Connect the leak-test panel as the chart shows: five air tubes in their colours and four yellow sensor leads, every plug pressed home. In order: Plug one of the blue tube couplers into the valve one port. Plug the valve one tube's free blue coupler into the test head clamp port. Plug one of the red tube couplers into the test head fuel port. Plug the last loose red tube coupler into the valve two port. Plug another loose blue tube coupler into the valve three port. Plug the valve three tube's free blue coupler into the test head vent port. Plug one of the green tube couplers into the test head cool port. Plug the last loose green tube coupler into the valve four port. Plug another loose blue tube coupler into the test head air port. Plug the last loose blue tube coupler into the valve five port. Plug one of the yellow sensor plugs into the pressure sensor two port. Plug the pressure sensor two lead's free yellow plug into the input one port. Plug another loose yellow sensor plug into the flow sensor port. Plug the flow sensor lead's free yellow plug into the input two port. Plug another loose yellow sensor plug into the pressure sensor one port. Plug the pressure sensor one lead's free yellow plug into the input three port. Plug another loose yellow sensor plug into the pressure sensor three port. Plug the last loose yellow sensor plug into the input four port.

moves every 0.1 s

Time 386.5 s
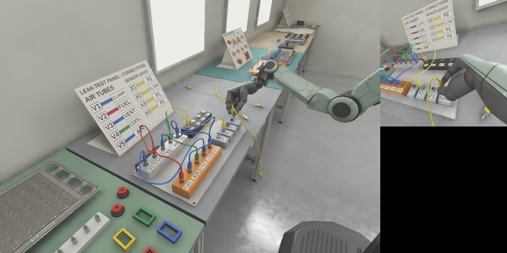C533 R548617459471563428416520551000t520542648i522567650m509554575r486552567e642592419

hold
hold
R501500500503500505500
R501500499505500510500
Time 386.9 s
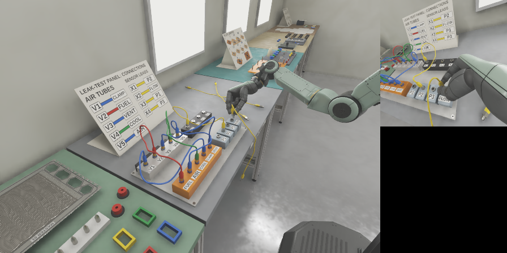C533 R548617460469563429416517551000t520542648i522567650m509554575r486552567e643592418

R502500499506500511500
R502500500505500511500
R501500500503500507500
hold
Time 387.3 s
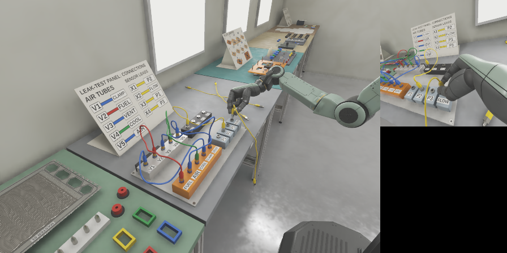C533 R548617460460563434415500552000t520542648i522567650m509554575r486552567e647595414

hold
R500500499499500500500
hold
R500500500
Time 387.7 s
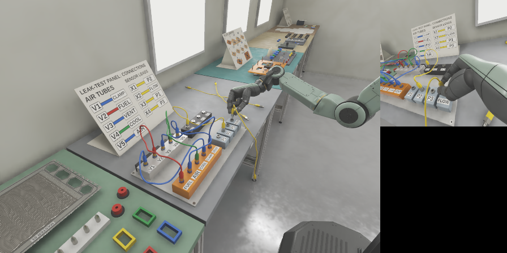C533 R548617459460563433415500552000t520542648i522567650m509554575r486552567e647595414

hold
hold
hold
hold
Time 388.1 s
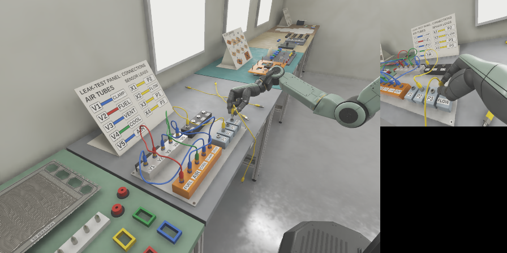C533 R548617459460563433415501552000t520542648i522567650m509554575r486552567e647595414

hold
R499500500
R499502499t502525490
R499504499
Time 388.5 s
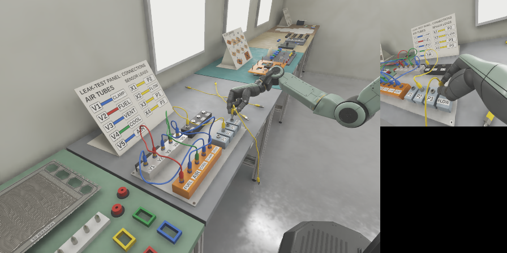C533 R548617459460563433415501552000t520542648i522567650m509554575r486552567e647595414

R500504500
R500504500
R500505500
R500506500
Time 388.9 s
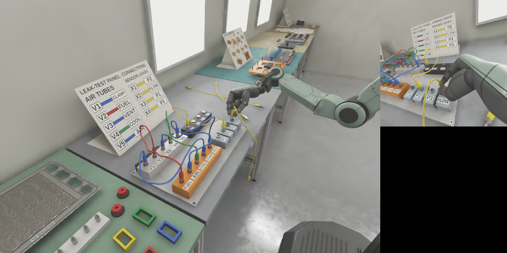C533 R548619459460563433415500552000t518542648i522567650m509554575r486552567e647595414

R500500500
hold
hold
hold
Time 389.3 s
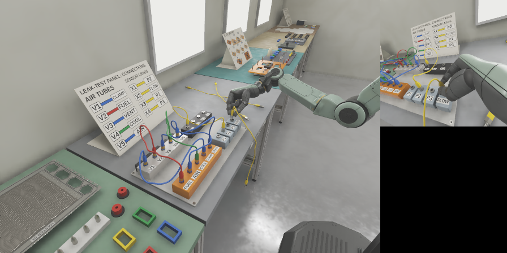C533 R548619459460563433415501552000t518542648i522567650m509554575r486552567e647595414

Rt506525490
hold
hold
hold
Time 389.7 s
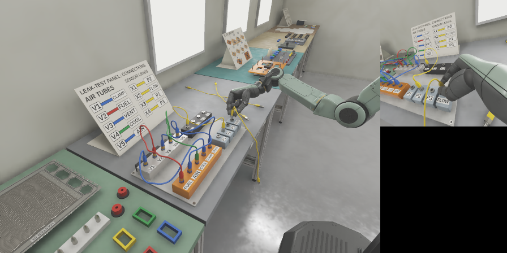C533 R548619459460563433415500552000t519542648i522567650m509554575r486552567e647595414

hold
hold
hold
hold
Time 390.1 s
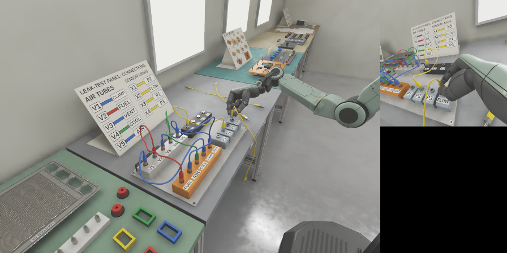C533 R548619459460563433415500552000t519542648i522567650m509554575r486552567e647595414

hold
hold
hold
hold
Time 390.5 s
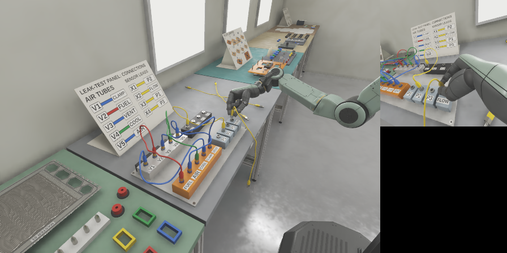C533 R548619459460563433415500552000t519542648i522567650m509554575r486552567e647595414

hold
hold
hold
hold
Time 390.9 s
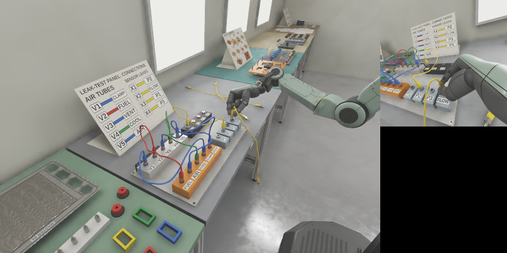C533 R548619459460563433415500552000t519542648i522567650m509554575r486552567e647595414

hold
hold
hold
hold
